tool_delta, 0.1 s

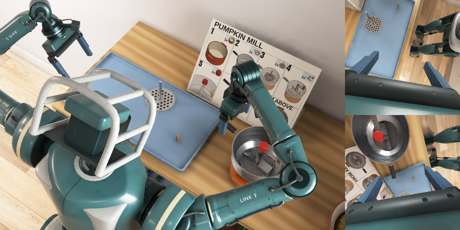R 222 1111 774, 0 100 0, -69 0 -73, 101. L -266 1107 975, 43 87 -24, -49 0 -87, 109. Base. Camera 1393, 3 82 58, 100 -3 0

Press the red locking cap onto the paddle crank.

R474514493500500500503 L500500500 B500500500
